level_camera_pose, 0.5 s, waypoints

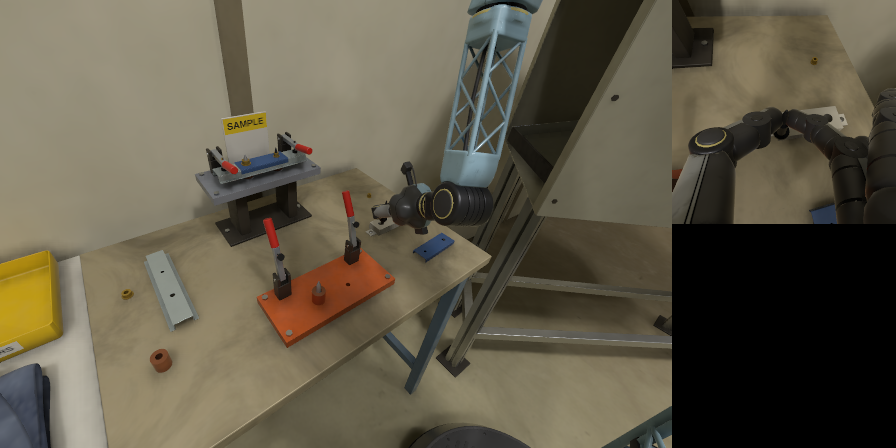R 162 475 687, -31 57 76, 91 -5 41, 1, tips 0 -13 175, 30 103 173, 0 11 177, -30 95 176. Base. Camera 583, 3 62 79, 100 -5 0
R540619422469557576591495541001t500500500i500500500m500500500r500500500 B500500500

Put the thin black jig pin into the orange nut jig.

R524615381460558571585494552000t500510496i500505497m500483492
